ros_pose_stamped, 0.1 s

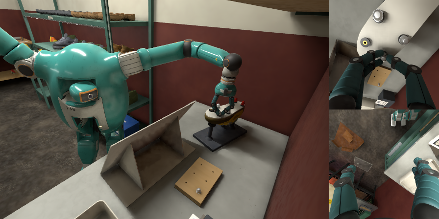R 365 -305 468, 0 0 -100, 0 100 0, 126, tips 0 -75 146, 12 74 147, -12 74 147. L 194 664 197, 0 0 -100, 41 91 0, 5, tips 0 13 145, 12 -9 146, -12 -10 145. Base. Camera 850 334 600, -86 8 -51, 7 100 4
right_pose: {position: {x: 0.3645, y: -0.3051, z: 0.4679}, orientation: {x: 0.000, y: 1.000, z: 0.000, w: 0.001}}
right_gripper: {position: 0.1261}
right_thumb: {thumb_x: 0.0000, thumb_y: -0.0749, thumb_z: 0.1456}
right_index: {index_x: 0.0115, index_y: 0.0736, index_z: 0.1467}
right_middle: {middle_x: -0.0115, middle_y: 0.0736, middle_z: 0.1467}
left_pose: {position: {x: 0.1943, y: 0.6637, z: 0.1975}, orientation: {x: 0.210, y: 0.978, z: -0.001, w: 0.003}}
left_gripper: {position: 0.0048}
left_thumb: {thumb_x: 0.0000, thumb_y: 0.0128, thumb_z: 0.1449}
left_index: {index_x: 0.0115, index_y: -0.0087, index_z: 0.1460}
left_middle: {middle_x: -0.0115, middle_y: -0.0095, middle_z: 0.1454}
base: {forward: 0.0000, left: 0.0000, turn_left: 0.000}

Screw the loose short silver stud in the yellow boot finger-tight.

right_pose: {position: {x: 0.3647, y: -0.3059, z: 0.4676}, orientation: {x: 0.000, y: 1.000, z: 0.000, w: 0.001}}
left_pose: {position: {x: 0.1938, y: 0.6613, z: 0.1980}, orientation: {x: 0.423, y: 0.906, z: -0.001, w: 0.002}}
left_gripper: {position: 0.0000}
left_thumb: {thumb_x: 0.0000, thumb_y: -0.0048, thumb_z: 0.1364}
left_index: {index_x: 0.0115, index_y: 0.0033, index_z: 0.1401}
left_middle: {middle_x: -0.0115, middle_y: 0.0009, middle_z: 0.1410}
base: {forward: 0.0000, left: -0.0001, turn_left: 0.000}
